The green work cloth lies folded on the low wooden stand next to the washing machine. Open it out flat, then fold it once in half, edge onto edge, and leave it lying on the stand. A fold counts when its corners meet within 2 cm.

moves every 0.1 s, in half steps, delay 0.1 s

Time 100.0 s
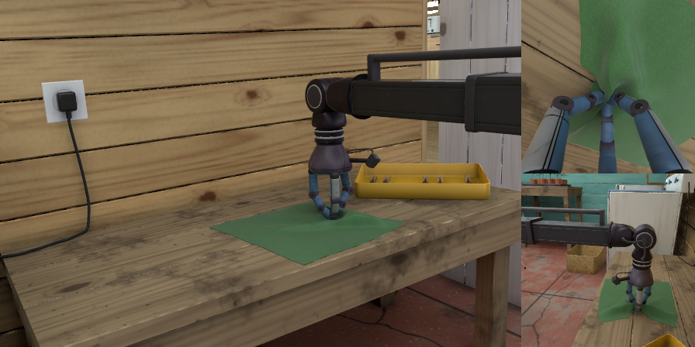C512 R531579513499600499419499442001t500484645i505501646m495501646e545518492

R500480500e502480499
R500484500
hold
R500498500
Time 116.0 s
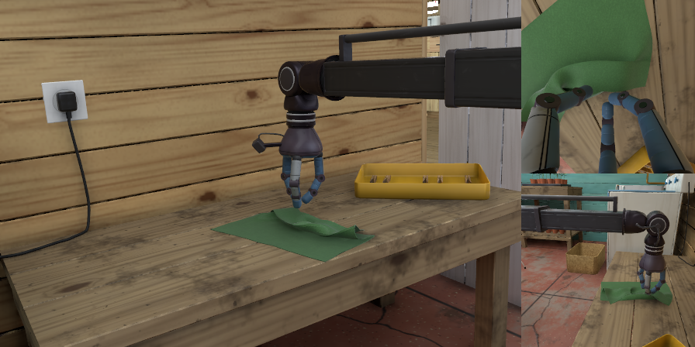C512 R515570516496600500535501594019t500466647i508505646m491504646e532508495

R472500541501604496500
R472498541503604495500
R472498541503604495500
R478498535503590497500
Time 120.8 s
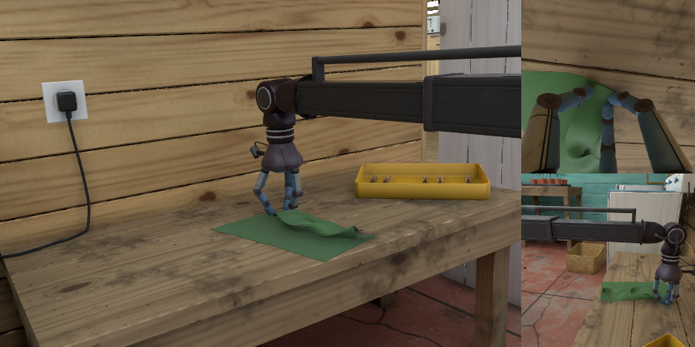C512 R508578528501600505598498518018t500467647i508505646m492504646e521517504

R502504501t500512497
Rt500511497
Rt500510498
Rt500509497
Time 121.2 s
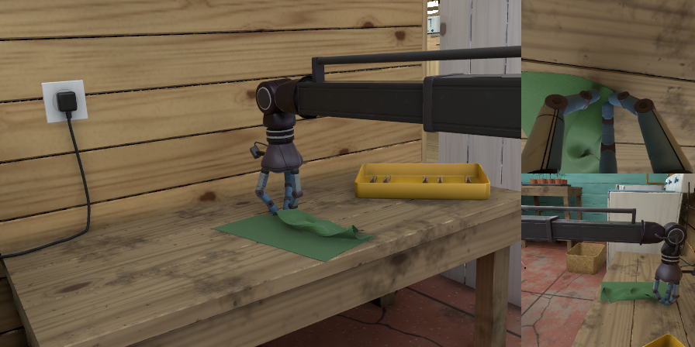C512 R508579528501600505598498518010t500479645i508505646m492504645e521517504

Rt500509497
Rt500509497
Rt500508498
Rt500508498
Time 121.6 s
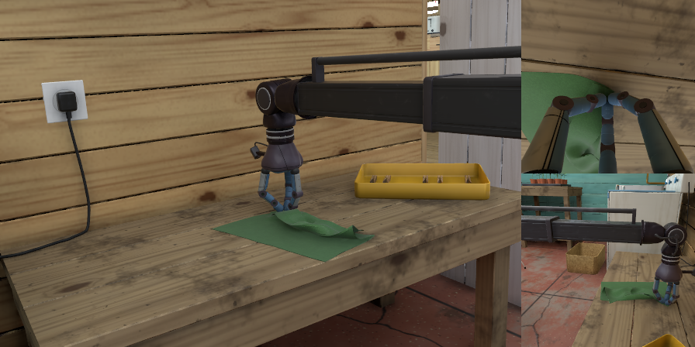C512 R508579528502600505598497518002t500489642i508504646m492503645e521517504

Rt500508497
Rt500509496
Rt500509496
Rt500509495
Rt500494506i497497500m502499501
hold
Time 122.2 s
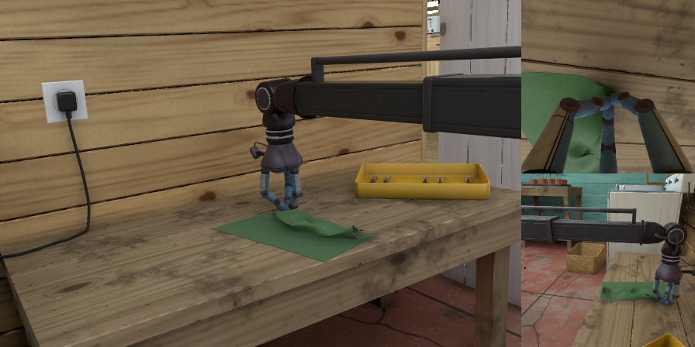C512 R508579528502600505598497518000t500497640i508506646m492505645e521517504

Rt500496505m502498501
Rt500501502i495497500m503498501
Rt500503501m504499501
Rt500504500i499499499m500501500
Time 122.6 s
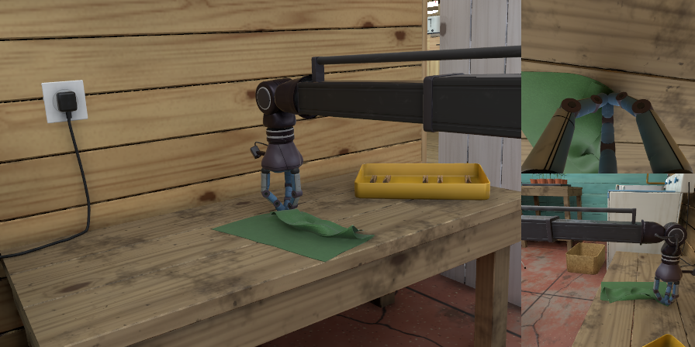C512 R508578528502600505598497518000t500492646i507504647m494503647e521517504

Rt500501499i496498498m503499499
Rt500505497i490495495m508496496
Rt500509495i485491491m513492492
Rt500511494i483491489m516491490
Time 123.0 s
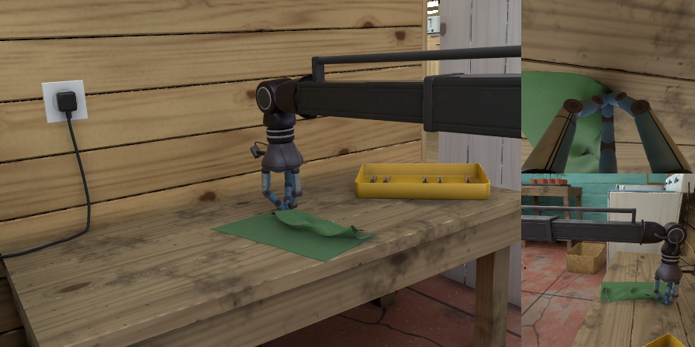C512 R508578528502600505598497518000t500493646i506503647m494502647e521517504

hold
R498502501
R498502501499500498500
R499502498501500496500
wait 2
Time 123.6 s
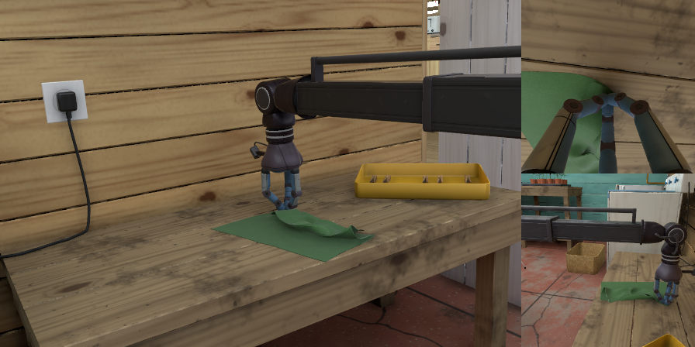C512 R508579528503600505598496518000t500493646i505503647m495502647e521517504

hold
hold
R500492500e499490498
R500478500e499476498
R500462500e499460498
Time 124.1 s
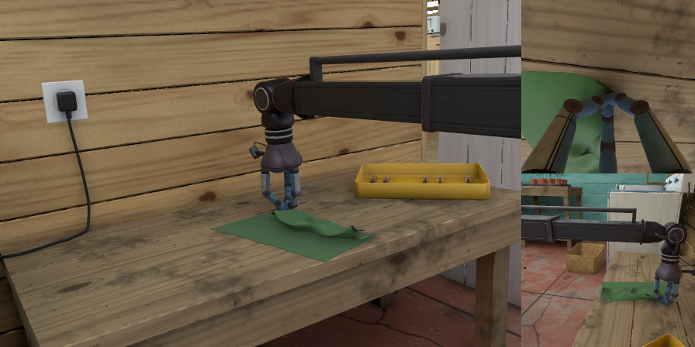C512 R508578528504600506598495518000t500493646i505503647m494503647e520517504

R500454500e499456498
R500464500e499464498
hold
hold
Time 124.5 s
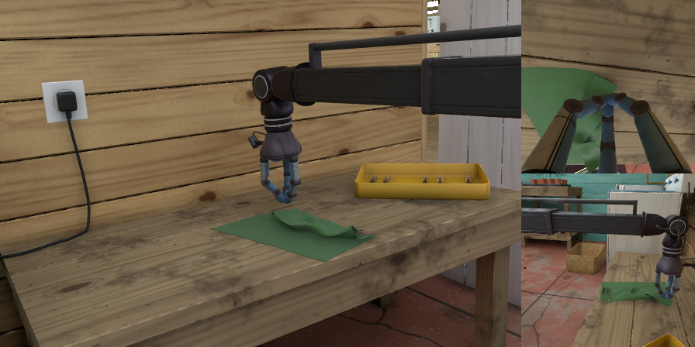C512 R508572528504600505598495518000t500493646i505503647m494503647e520511504

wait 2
Rt500496499i503502500m497502500
hold
Rt500496499i503502500
Rt500496500
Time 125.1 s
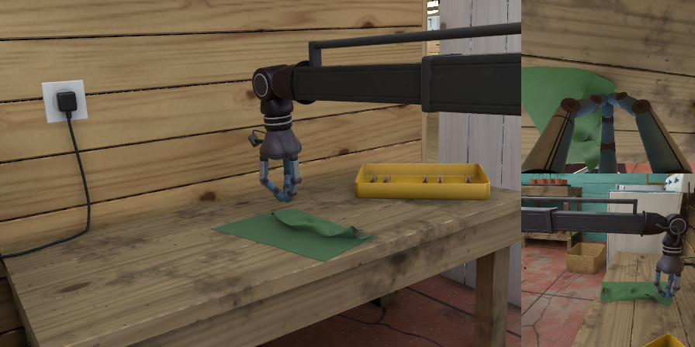C512 R508571528504600505598495518002t500490645i507504647m492504647e520510504

Rt500496500i500500499
Rt500496500
Rt500496500
Rt500495500
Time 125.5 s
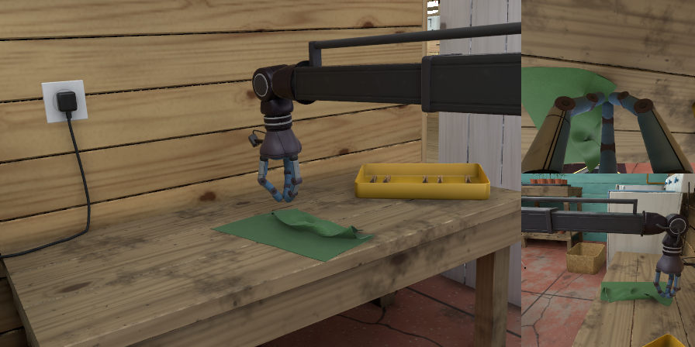C512 R508571528504600505598495518006t500486645i508504647m491505647e520510504

Rt500495500
Rt500494500
Rt500493501
Rt500493501
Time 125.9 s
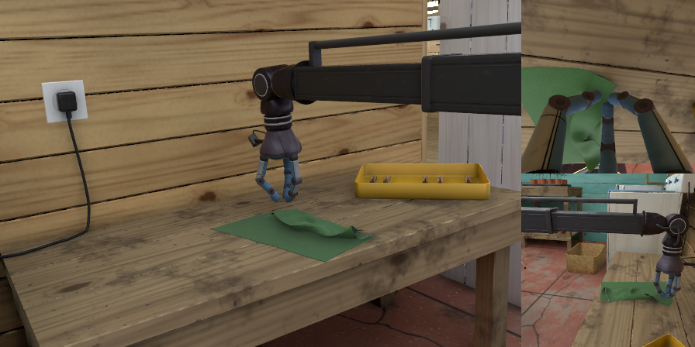C512 R508571528504600505598495518010t500480645i508504646m491505647e520510504

Rt500492501
Rt500493501
R499498496503496497500t500493500
R495498489506492492500t500496500
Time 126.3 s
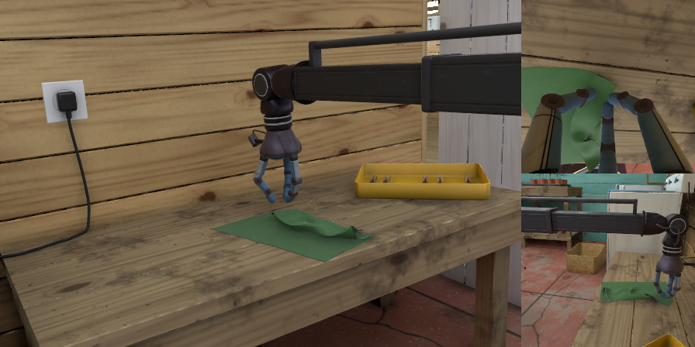C512 R508571528504600505598495518016t500470647i508504646m491505647e520510504

R491496482508486485500
R489494480510484483500
R489494480510484483500
R488492478509484481500
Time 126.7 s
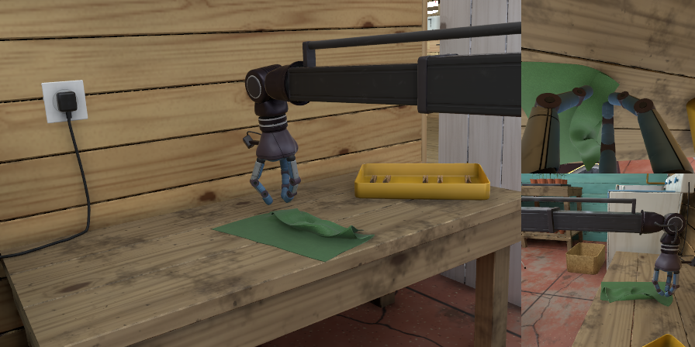C512 R507571526510599510597488523019t500466647i508504646m491505647e516510500

R488490478509484481500
R488490478509482481500
R488488478509482481500
R488488478507482481500
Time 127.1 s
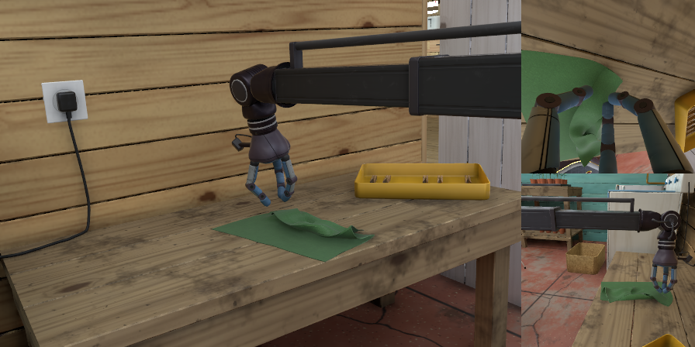C512 R505570522519597516592477531019t500466647i508504646m491505647e510510493

R490486480507484480500
R488486478507484480500
R488484478507484480500
R489482480507484480500
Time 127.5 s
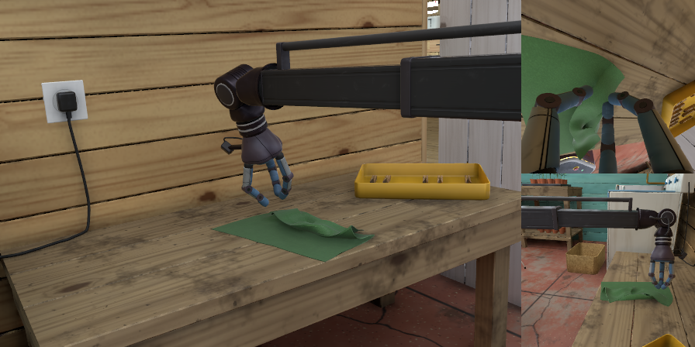C512 R504568519528593523585465539019t500466647i508504646m491505647e503510487

R488482478507484480500
R488480478507484480500
R487476475508484475500
R483468469511484470500
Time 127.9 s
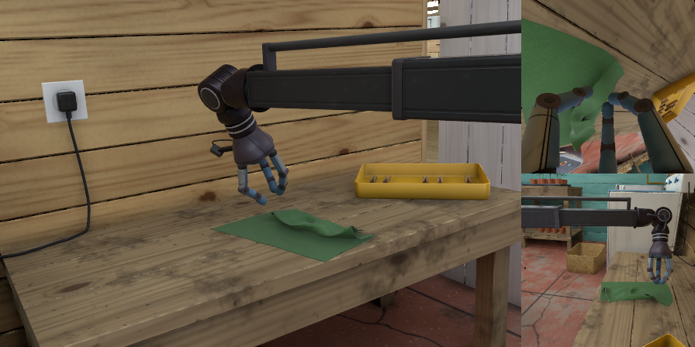C512 R502565516536589529577454545019t500466647i508504646m491505647e497510480

R483460467513486465500
R487452476517492464500
R490446484522496465500
R494442493524500467500
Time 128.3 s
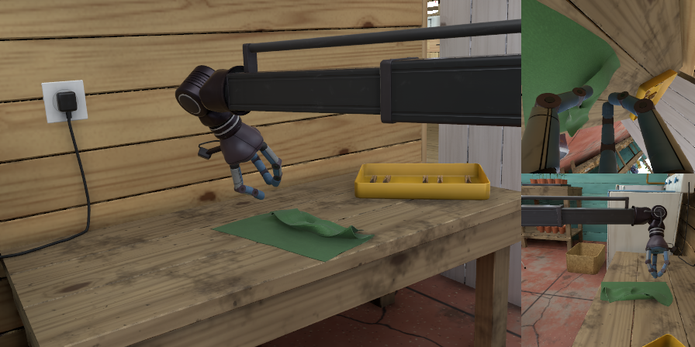C512 R500559511549579538563438547019t500466647i508504646m491505647e488510471

R497450495520500474500
R499468498512500482500
R500484500506500492500
hold
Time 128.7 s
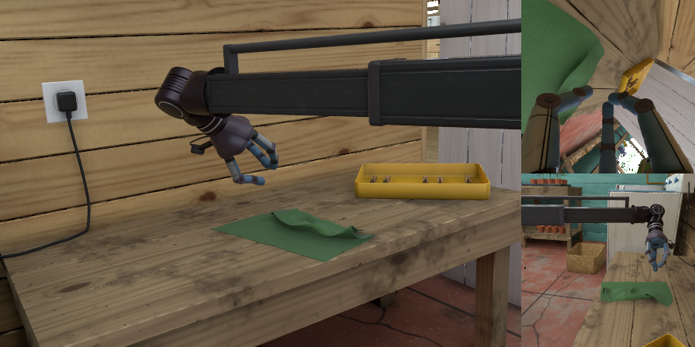C512 R499550510560565546552424540019t500466647i508504646m491505647e482510466

hold
hold
R500500500
R500508500e500508500
R500524500e500524500
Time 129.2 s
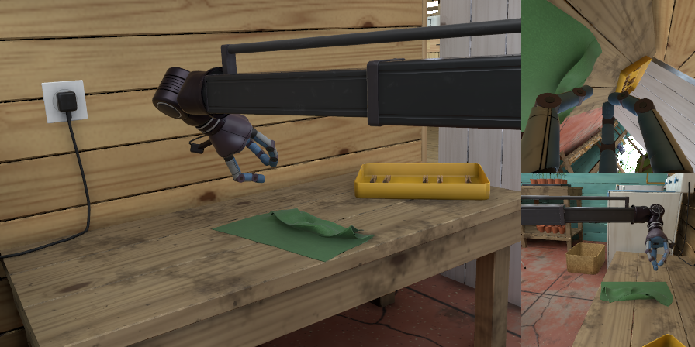C512 R499549511561564547551423539019t500466647i508504646m491505647e481510466

R500544500e501540502
R500560500e502554501
R500572500e505558505
R500570500e505558503
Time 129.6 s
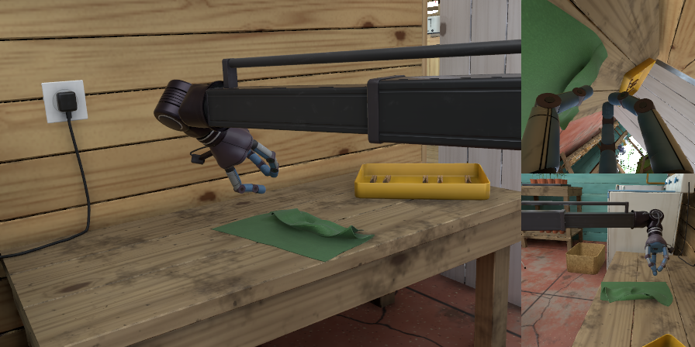C512 R499556511561564547551424539019t500466647i508504646m491505647e481515466

R500568500e503558503
R500566500e502558501
R500562500e500558500
R500550500e497556497
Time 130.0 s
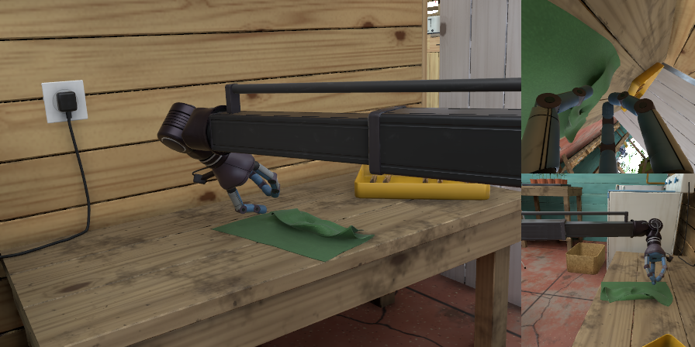C512 R499567511560565546552424540019t500466647i508504646m491505647e482526466

R500532500e497538497
hold
hold
hold
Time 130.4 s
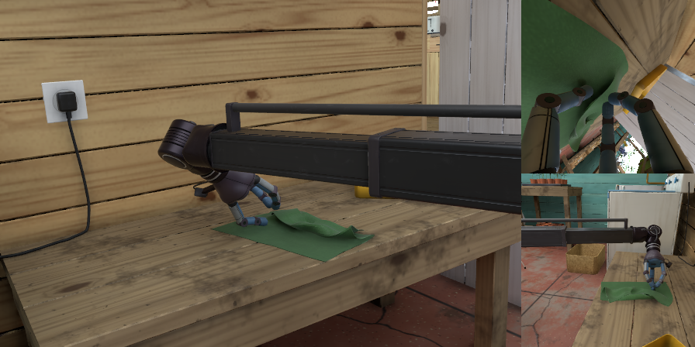C512 R499572511561564547551423539019t500466647i508504646m491505647e481533466

hold
hold
R500498500
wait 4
R500498500
hold
hold
hold
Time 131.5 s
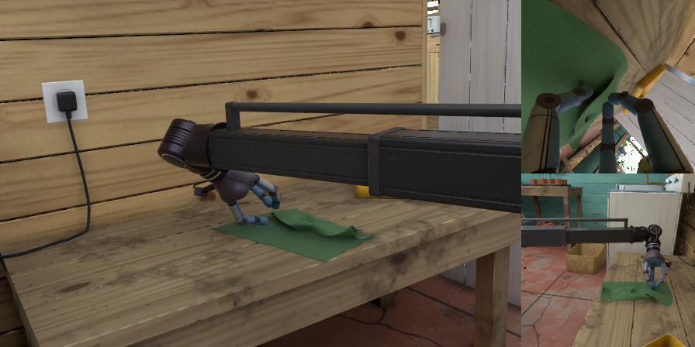C512 R499572511561564547551423539019t500466647i508504646m491505647e481533466

R515498510
R530498519
R540498526
R541500528
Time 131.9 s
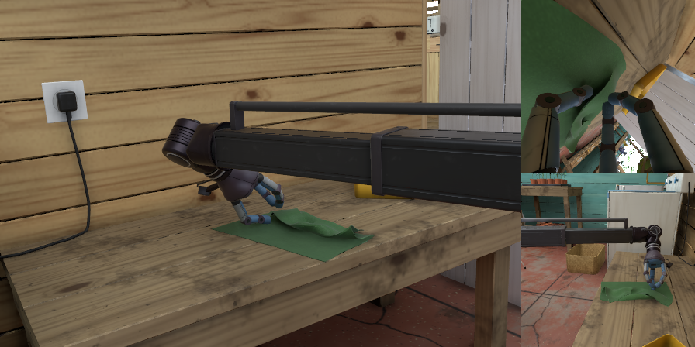C512 R502572512561564547551423539019t500466647i508504646m491505647e483533467

R536500528
R531500523
R520500513
hold
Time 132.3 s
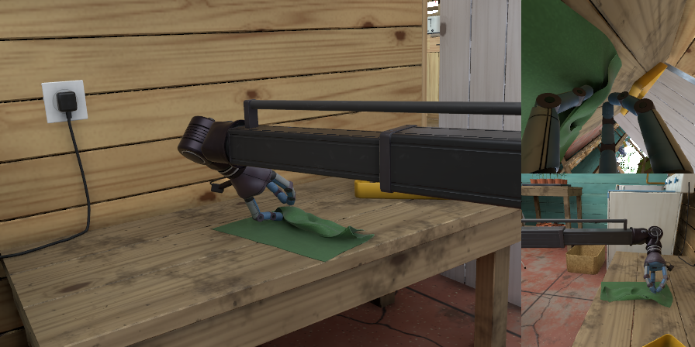C512 R508572516561564547551423539019t500466647i508504646m491505647e488533470

hold
R501498502
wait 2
R502494501501500498500
R506488500504500493500
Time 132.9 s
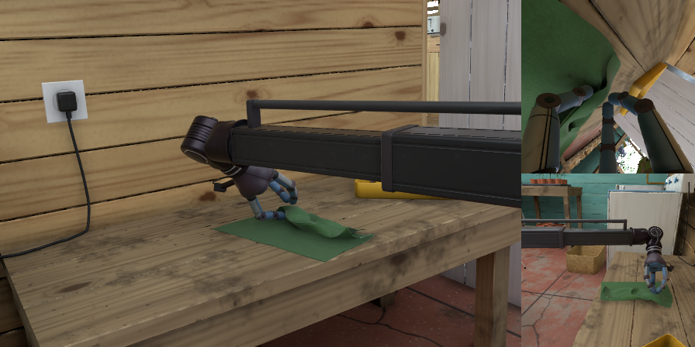C512 R509572517561564547551423539019t500466647i508504646m491505647e490533471

R509482502506500492500
R511482501506500492500
R512484505504500493500
R514488505503500495500
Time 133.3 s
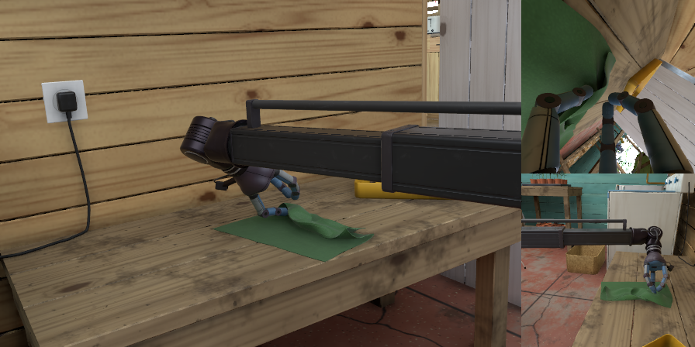C512 R510569517564560549547420536019t500466647i508504646m491505647e489533471

hold
hold
hold
hold
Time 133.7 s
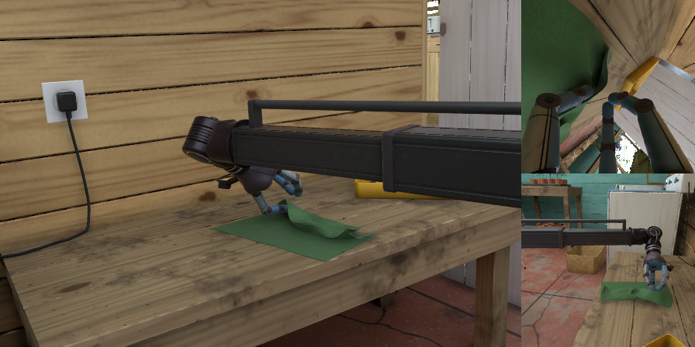C512 R512568518565558550546418535019t500466647i508504646m491505647e490533471

hold
R507500511
R514502521
R517504531499498502500
R516504535499496502500
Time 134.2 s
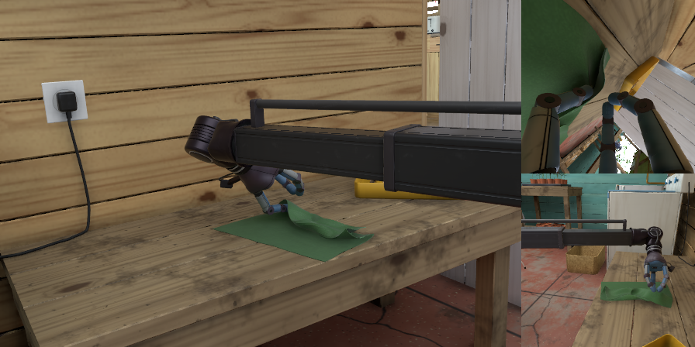C512 R513568520565558549546419535019t500466647i508504646m491505647e491533472

R511504534499494502500
R508504531499494502500
R506502521
R503502512
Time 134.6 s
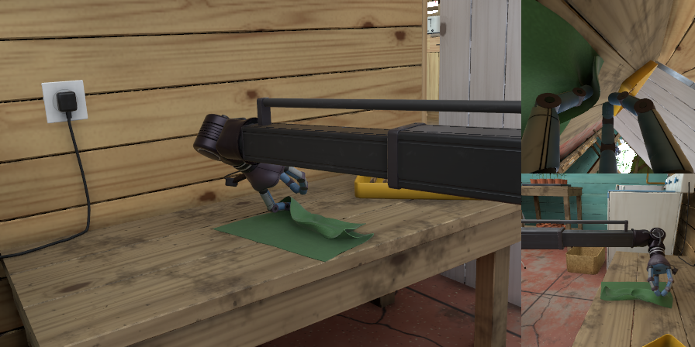C512 R515569525562559551546420538019t500466647i508504646m491505647e494533476

hold
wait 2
R500502500498500501500t500503500i498499500m503498499
R500504500499500502500t500505500i496498500m505497499
R499506498497500503500t500505500
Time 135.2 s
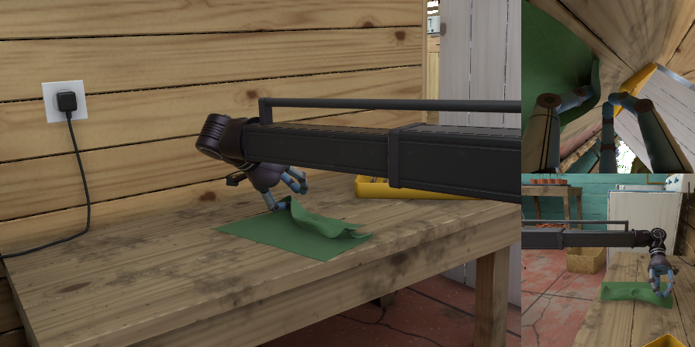C512 R515570526562560551546420538017t500468647i507504646m492504647e495533477

R498506499497500505500t500505500i495498500m505498500
R498506499t500505500i494497499m506498499
R498506499497500505500t500505500i494497499m507497499
R499506498497500503500t500505500
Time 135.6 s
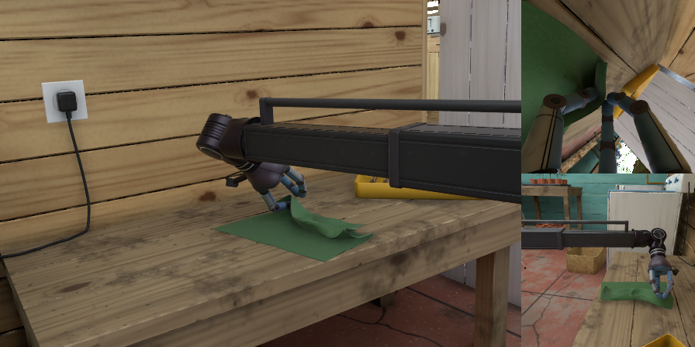C512 R515571526561562550548422539010t500474647i506502648m494502648e495533478

R499508498497500503500t500505500i494498498
R499506498497500503500t500505500
R498508499497500505500t500505500
R498508499497500505500t500505500
